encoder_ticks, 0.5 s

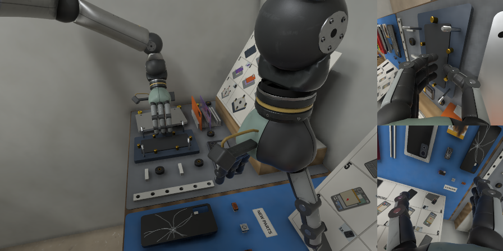R joints 120 47 -124 133 -68 8 82, 398 -220 193, 0 0 -100, 0 100 0, 126, tips 0 -75 145, 23 74 147, 0 74 147, -23 74 147. L joints 81 51 -111 81 -58 39 4, 472 253 45, -28 -58 -77, 34 68 -64, 9, tips 0 15 145, 23 -13 146, 0 -12 146, -23 -12 146. Torso joints 755. Base. Camera 188 -349 464, 46 71 -53, 82 -57 -5
3417,2578,639,3559,1271,2135,2977,126,0,-75,145,23,74,147,0,74,147,-23,74,147,2966,2634,785,2965,1389,2487,2099,9,0,15,145,23,-13,146,0,-12,146,-23,-12,146,755,0,0,2048

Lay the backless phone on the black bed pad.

3417,2578,639,3559,1271,2135,2977,126,0,-75,145,23,74,147,0,74,147,-23,74,147,2973,2637,786,2966,1382,2490,2097,9,0,14,145,23,-13,146,0,-11,146,-23,-13,146,755,0,0,2048
